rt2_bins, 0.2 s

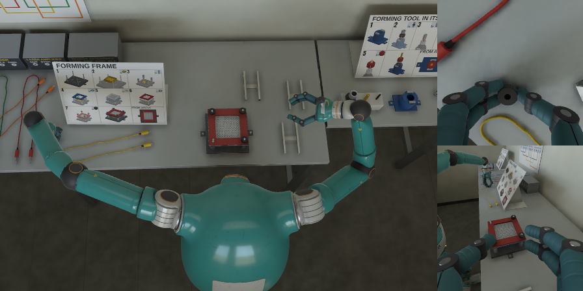R 399 -217 321, 23 86 -45, 97 -24 4, 40, tips 0 -29 146, 12 28 146, -12 28 146. L 403 719 17, 0 -1 -100, 81 -59 1, 18, tips 0 16 145, 12 -17 146, -12 -19 146. Base. Camera -236 134 1784, 32 -5 -94, -4 -100 4

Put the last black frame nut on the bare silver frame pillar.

0 128 128 128 128 128 128 173 128 128 128 128 128 128 128 128 128 128 127 140 128 128 128 250 128 128 128 128 128 128 128 128 128 128 128 128
